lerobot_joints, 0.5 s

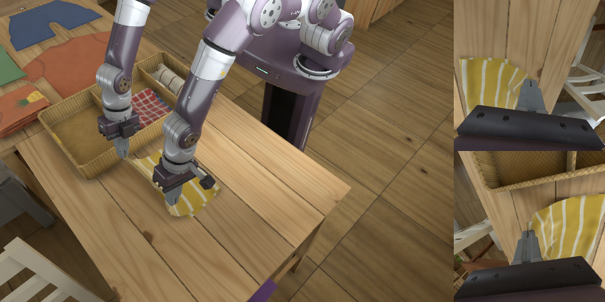R joints -15 47 20 71 1 26 -77, 588 -50 145, 26 8 -96, -97 -1 -26, 2. L joints -3 43 20 81 0 19 -88, 576 164 143, 28 -2 -96, 96 0 28, 2. Torso joints 781. Base. Camera 734 536 831, -42 -44 -79, -72 69 -1
{"right_j1.pos": -14.6, "right_j2.pos": 47.4, "right_j3.pos": 20.0, "right_j4.pos": 70.8, "right_j5.pos": 1.0, "right_j6.pos": 26.0, "right_j7.pos": -77.1, "right_grip.pos": 2, "left_j1.pos": -2.8, "left_j2.pos": 43.3, "left_j3.pos": 20.3, "left_j4.pos": 81.2, "left_j5.pos": 0.2, "left_j6.pos": 18.8, "left_j7.pos": -87.6, "left_grip.pos": 2, "t1.pos": 781.2, "forward.pos": 0.0, "left.pos": 0.0, "turn_left.pos": 0.0}

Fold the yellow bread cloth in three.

{"right_j1.pos": -15.1, "right_j2.pos": 41.6, "right_j3.pos": 25.4, "right_j4.pos": 78.9, "right_j5.pos": 1.2, "right_j6.pos": 15.4, "right_j7.pos": -77.0, "right_grip.pos": 0, "left_j1.pos": -2.9, "left_j2.pos": 38.6, "left_j3.pos": 25.0, "left_j4.pos": 88.3, "left_j5.pos": -0.3, "left_j6.pos": 8.4, "left_j7.pos": -87.1, "left_grip.pos": 1, "t1.pos": 781.2, "forward.pos": 0.0, "left.pos": -0.2, "turn_left.pos": 0.0}
